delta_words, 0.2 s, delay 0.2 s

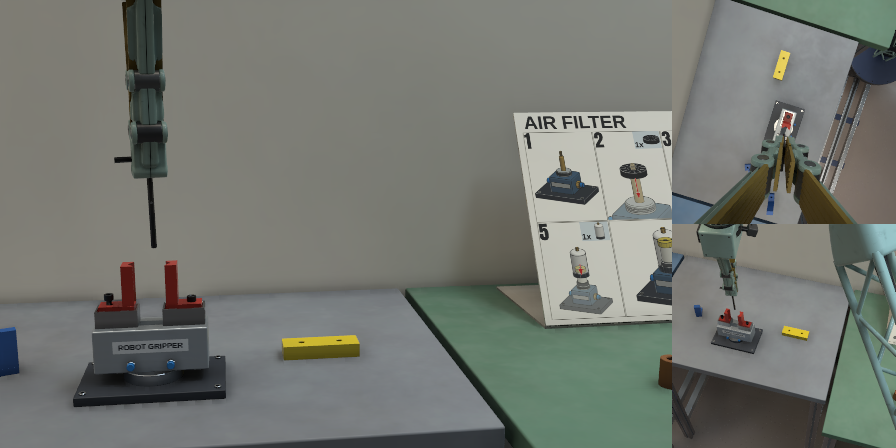R -188 92 813, 0 100 0, 30 0 -95, 4. Camera 336, 0 20 98, 100 0 0

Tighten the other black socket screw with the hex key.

R left 16 down 1 near 3 ccw 38 close 4
